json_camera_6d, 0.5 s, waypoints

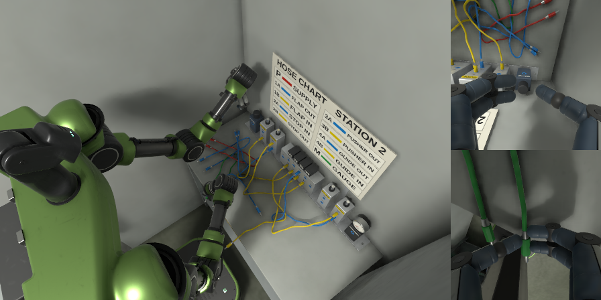R -40 238 1351, 10 52 85, 93 26 -27, 6, tips 0 -13 129, 12 10 131, -12 11 131. L 57 -210 1297, 10 52 85, -54 -69 49, 24, tips 0 21 130, 12 -20 131, -12 -20 131. Base. Camera 1277, -10 -52 -85
{"right": {"position": [-0.040, 0.238, 1.351], "rotation": [0.360, -0.811, 0.461, 0.928, 0.259, -0.269], "gripper": 0.006, "thumb": [0.000, -0.013, 0.129], "index": [0.012, 0.010, 0.131], "middle": [-0.012, 0.011, 0.131]}, "left": {"position": [0.057, -0.210, 1.297], "rotation": [-0.834, 0.509, -0.212, -0.542, -0.686, 0.486], "gripper": 0.024, "thumb": [0.000, 0.021, 0.130], "index": [0.012, -0.020, 0.131], "middle": [-0.012, -0.020, 0.131]}, "base": [0.000, 0.000, 0.000]}

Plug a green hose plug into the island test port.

{"right": {"position": [-0.054, 0.256, 1.325], "rotation": [0.368, -0.808, 0.460, 0.924, 0.266, -0.273], "gripper": 0.000, "thumb": [0.000, -0.005, 0.124], "index": [0.012, 0.003, 0.127], "middle": [-0.012, 0.004, 0.127]}, "left": {"position": [0.057, -0.210, 1.297], "rotation": [-0.834, 0.509, -0.212, -0.542, -0.686, 0.485], "gripper": 0.024, "thumb": [0.000, 0.021, 0.129], "index": [0.012, -0.019, 0.131], "middle": [-0.012, -0.020, 0.131]}, "base": [0.000, 0.000, 0.000]}
